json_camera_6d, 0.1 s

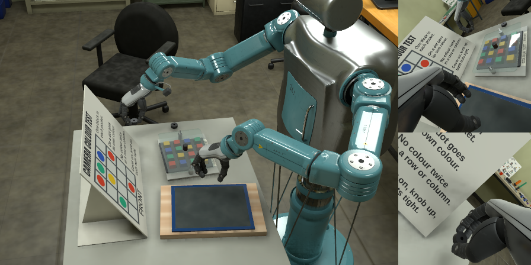R -225 -43 1621, -2 80 60, -97 13 -21, 18, tips 15 31 124, 24 64 125, 6 64 125. L 37 122 1341, -2 80 60, 89 29 -35, 37, tips 15 -21 125, 24 -73 125, 6 -72 126. Base. Camera 1024, 2 -80 -60
{"right": {"position": [-0.225, -0.043, 1.621], "rotation": [0.244, 0.590, -0.770, -0.970, 0.130, -0.207], "gripper": 0.018, "thumb": [0.015, 0.031, 0.124], "index": [0.024, 0.064, 0.125], "middle": [0.006, 0.064, 0.125]}, "left": {"position": [0.037, 0.122, 1.341], "rotation": [0.456, -0.532, 0.714, 0.890, 0.287, -0.354], "gripper": 0.037, "thumb": [0.015, -0.021, 0.125], "index": [0.024, -0.073, 0.125], "middle": [0.006, -0.072, 0.126]}, "base": [0.000, 0.000, 0.000]}

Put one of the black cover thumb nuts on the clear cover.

{"right": {"position": [-0.177, -0.022, 1.596], "rotation": [0.236, 0.588, -0.773, -0.972, 0.133, -0.196], "gripper": 0.003, "thumb": [0.016, 0.043, 0.121], "index": [0.023, 0.059, 0.124], "middle": [0.006, 0.057, 0.122]}, "left": {"position": [0.037, 0.122, 1.341], "rotation": [0.455, -0.531, 0.714, 0.890, 0.287, -0.354], "gripper": 0.037, "thumb": [0.015, -0.021, 0.125], "index": [0.024, -0.073, 0.125], "middle": [0.006, -0.072, 0.126]}, "base": [0.000, 0.000, 0.000]}
